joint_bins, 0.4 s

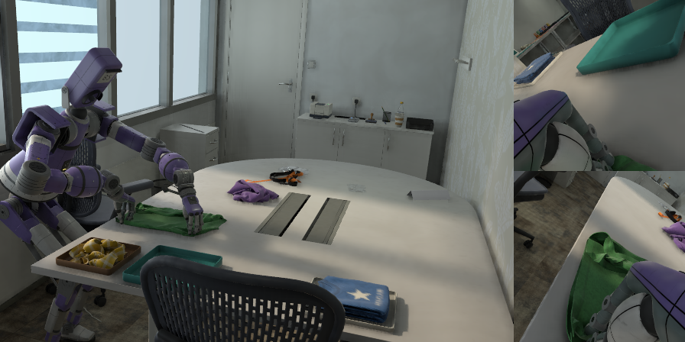R joints 91 63 -85 128 75 -45 -17, 368 -103 16, 0 0 -100, 19 98 0, 0, tips 14 37 126, 22 50 125, 4 49 125, -12 47 122. L joints 104 -1 -85 44 74 -37 -1, 672 -124 19, 7 -8 -99, -69 71 -11, 0, tips 15 -38 125, 22 -49 125, 4 -49 126, -12 -47 121. Torso joints 331. Base. Camera 1342 -1914 782, -22 94 -26, 97 24 6

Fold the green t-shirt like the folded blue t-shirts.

129 128 129 130 129 126 130 1 128 130 127 128 127 128 128 127 128 128 128 128 130 131 128 134 126 126 133 0 128 127 127 128 128 128 128 128 128 128 128 128 128 128 128 128
